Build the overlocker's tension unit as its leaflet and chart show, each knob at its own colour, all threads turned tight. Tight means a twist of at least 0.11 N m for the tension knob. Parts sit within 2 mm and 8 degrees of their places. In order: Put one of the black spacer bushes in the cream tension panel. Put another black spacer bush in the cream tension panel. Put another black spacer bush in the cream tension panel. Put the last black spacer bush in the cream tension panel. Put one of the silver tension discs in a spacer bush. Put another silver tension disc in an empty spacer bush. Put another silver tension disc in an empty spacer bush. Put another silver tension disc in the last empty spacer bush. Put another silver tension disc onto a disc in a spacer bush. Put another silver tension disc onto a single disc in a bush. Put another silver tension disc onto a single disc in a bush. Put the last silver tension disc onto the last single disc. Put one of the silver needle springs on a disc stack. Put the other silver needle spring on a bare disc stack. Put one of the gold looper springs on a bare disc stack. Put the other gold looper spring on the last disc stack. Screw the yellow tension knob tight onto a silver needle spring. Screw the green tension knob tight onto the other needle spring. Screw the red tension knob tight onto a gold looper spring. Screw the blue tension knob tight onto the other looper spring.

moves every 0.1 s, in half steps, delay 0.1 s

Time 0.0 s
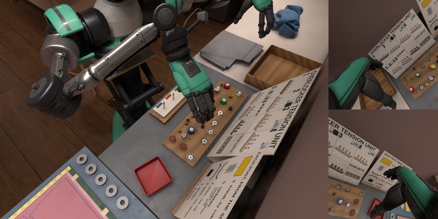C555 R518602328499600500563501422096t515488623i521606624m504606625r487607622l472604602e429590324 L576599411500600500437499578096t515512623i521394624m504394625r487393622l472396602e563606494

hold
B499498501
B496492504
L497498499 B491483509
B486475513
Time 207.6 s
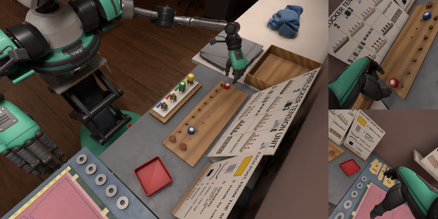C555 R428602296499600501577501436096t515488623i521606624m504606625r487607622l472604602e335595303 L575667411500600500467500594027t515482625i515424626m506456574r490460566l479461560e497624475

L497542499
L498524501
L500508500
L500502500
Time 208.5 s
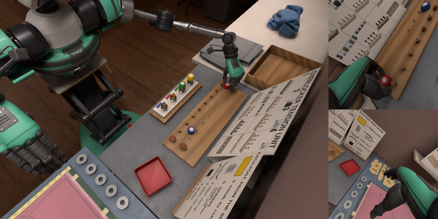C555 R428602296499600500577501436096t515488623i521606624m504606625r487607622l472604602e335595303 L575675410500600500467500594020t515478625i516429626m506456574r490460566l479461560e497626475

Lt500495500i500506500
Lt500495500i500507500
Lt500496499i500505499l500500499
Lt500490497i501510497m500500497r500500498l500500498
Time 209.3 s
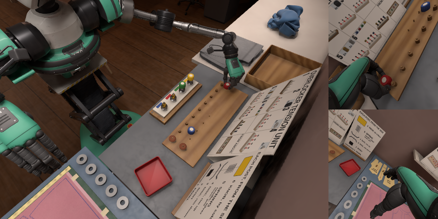C555 R428602296499600500577501436096t515488623i521606624m504606625r487607622l472604602e335595303 L575675410500600500467500594014t515475624i515434626m506456571r490460563l479461557e497626475

Lt501484496m500500497r500500497l500500498
Li502516495m500500497r500500497l500500498
hold
L500496500m500500497r500499497l500499498
L500480500500498500500
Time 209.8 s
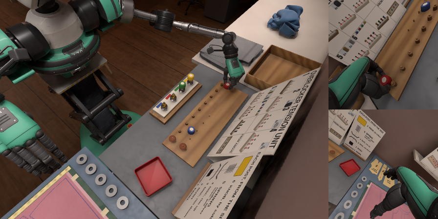C555 R428602296499600500577501436096t515488623i521606624m504606625r487607622l472604602e335595303 L575675410500600500467500594014t515474624i515434626m506456567r490460559l479460553e497626475

L497460499500494500500m500500497l500499498
L488444496500484500500m500499498r499499499
L473436492500474500500e493476548
L453438485500468500500
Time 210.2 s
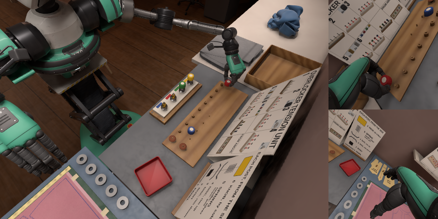C555 R428602296499600501577501436096t515488623i521606624m504606625r487607622l472604602e335595303 L573666410500600500459500591014t515474624i515434626m506455563r490459557l478459551e496623481

L438448480500466500500m500500499r500498499
L427460475498466501500
L423470471499466503500
L421478469499466503500
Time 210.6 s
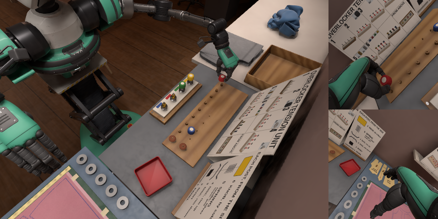C555 R428602296499600501577501436096t515488623i521606624m504606625r487607622l472604602e335595303 L557656404501600500435501576015t515474624i515434626m506455562r490457556l478459551e493618491

L419484470501464502500
L420490472501464502500
L419494470501466502500
L417498471501466502500
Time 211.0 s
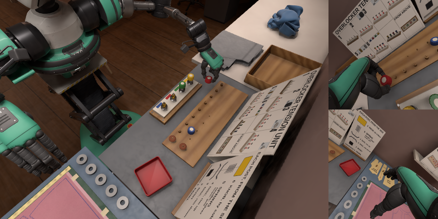C555 R428602296499600500577501436096t515488623i521606624m504606625r487607622l472604602e335595303 L540653398500600500418500557015t515474624i515434626m506455562r490457556l478459551e492618492

L419498470501464502500
L419500470501464502500
L418504468501466502500
L419508470501466502500
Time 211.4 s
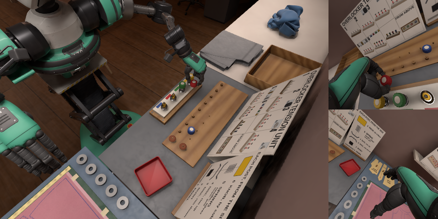C555 R428602296499600500577501436096t515488623i521606624m504606625r487607622l472604602e335595303 L525653393500600500407500536015t515474624i515434626m506455562r490457556l478459551e494626484

L422508471500466500500
L432506476500472500500
L447506480503478501500
L469504487503486501500
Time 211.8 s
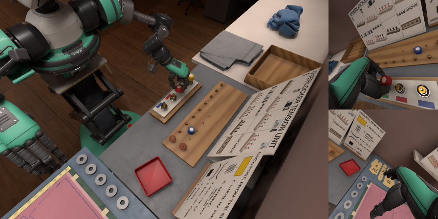C555 R428602296499600500577501436096t515488623i521606624m504606625r487607622l472604602e335595303 L509654387501600499401501514015t515474624i515434626m506455562r490457556l478459551e493634471

L484502493501492502500
L493502499
hold
hold
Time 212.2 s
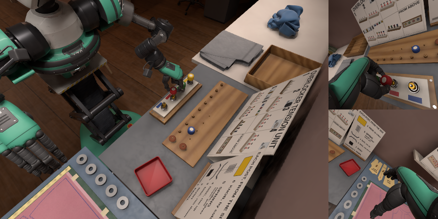C555 R428602296499600500577501436096t515488623i521606624m504606625r487607622l472604602e335595303 L506655386500600500400500509015t515474624i515434626m506455562r490457556l478459551e493635468

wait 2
L500502500
L502504499
L502506499e503494503
L500508500
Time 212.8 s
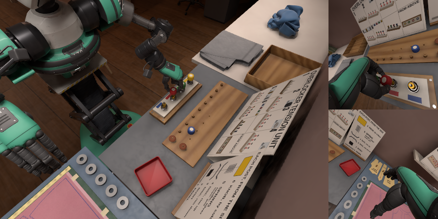C555 R428602296499600500577501436096t515488623i521606624m504606625r487607622l472604602e335595303 L506656386500600500400500509015t515474624i515434626m506455562r490457556l478459551e493635469

L501508502
L501506502
L500508500
L500510500
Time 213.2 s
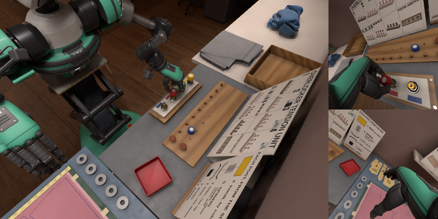C555 R428602296499600500577501436096t515488623i521606624m504606625r487607622l472604602e335595303 L506658386500600500400500509015t515474624i515434626m506455562r490457556l478459551e493635469

L500510500
hold
L500500500
hold
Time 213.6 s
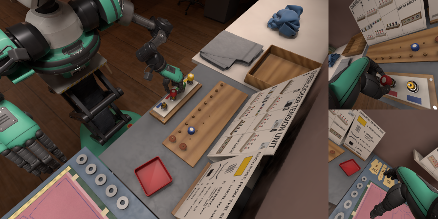C555 R428602296499600500577501436096t515488623i521606624m504606625r487607622l472604602e335595303 L506658386500600500400500509015t515475624i515434625m506455562r490457556l478459551e493635470

L500500500
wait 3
L500498500t501486497i502513497
L498496501t500494499i501505499
L497496499t500501500i500499500
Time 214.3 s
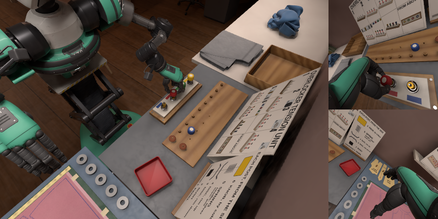C555 R428602296499600501577501436096t515488623i521606624m504606625r487607622l472604602e335595303 L506658386500600500400500509016t515475625i515433626m506455562r490457556l478459551e493635470

L496494500
L491494504t500502500i500499500
L484496504t500503500i500499500
L476500488t500505500i500498499m500500501
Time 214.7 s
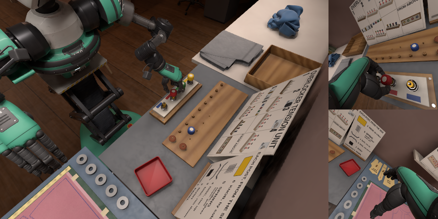C555 R428602296499600501577501436096t515488623i521606624m504606625r487607622l472604602e335595303 L505657386500600500400500509021t515477625i514427626m506455562r490457556l478459551e493635469

L469500472t500505500i500497499m500501505r500501502l501502503e502506462
L459500478i501501499m500502507r500502506l500502505e517480472
L454500497i502505499m500502507r500501504e527458491
L460500523i501509499m500500506r500501506e521462515
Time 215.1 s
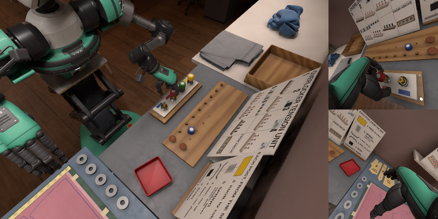C555 R428602296499600501577501436096t515488623i521606624m504606625r487607622l472604602e335595303 L496658382501600499400501510028t515481625i517420626m506458570r490459561l478461556e496632464

L474500543i499510499m500499505r500501505l501500502e507474534
L500500554i498506499r500502503e501480549
L521500547i498500500r500500502l500500502e498478555
L538502525r500500501l500500502
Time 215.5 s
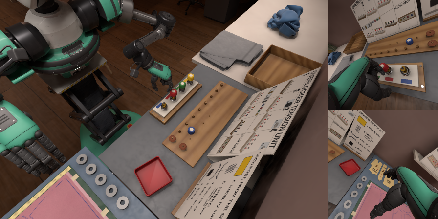C555 R428602296499600500577501436096t515488623i521606624m504606625r487607622l472604602e335595303 L496658391501600499400501509024t515482625i516429624m506456574r490460565l479461558e497627474

L544500502i499497501
L534500478
L521498461i500497501
L499498455
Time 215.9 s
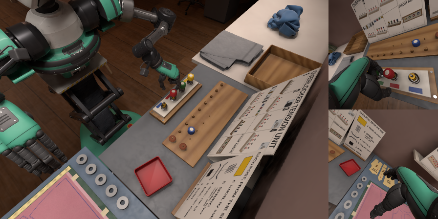C555 R428602296499600500577501436096t515488623i521606624m504606625r487607622l472604602e335595303 L503658388500600500400500509027t515482625i514423626m507456574r490460566l478461559e497626472

L479500459
L462500474i501504499
L454500497i501506499
L458500524i500509499
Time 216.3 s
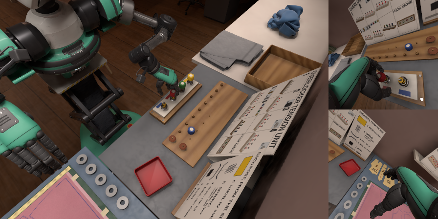C555 R428602296499600501577501436096t515488623i521606624m504606625r487607622l472604602e335595303 L498658382500600500400500509029t515482625i516419626m506456574r490460566l478461559e497629465

L472500542i499509499
L498502553i498505499
L521502546i498500500
L536502524i498498500e503476540
